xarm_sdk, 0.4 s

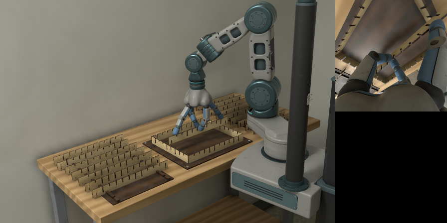R 429 4 75, -4 1 -100, -98 18 4, 0, tips 0 -8 156, 115 0 145, 0 8 157, -117 0 143. Base. Camera -581 1227 776, 64 -67 -37, -73 -68 -4
arm.set_servo_cartesian([428.9, 3.8, 74.9, 177.8, 0.0, -100.1])
arm.set_gripper_position(0)
arm.move_thumb(0.0, -8.2, 156.1)
arm.move_index(115.2, 0.0, 145.0)
arm.move_middle(0.0, 7.5, 157.3)
arm.move_ring(-117.3, 0.0, 143.3)
base.move(0.0, 0.0, 0.0)

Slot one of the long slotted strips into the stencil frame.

arm.set_servo_cartesian([429.5, 4.1, 69.0, 177.9, -0.1, -100.2])
arm.move_thumb(0.0, 19.4, 134.7)
arm.move_index(109.3, 0.0, 149.1)
arm.move_middle(0.0, -34.1, 118.0)
arm.move_ring(-111.1, 0.0, 147.8)
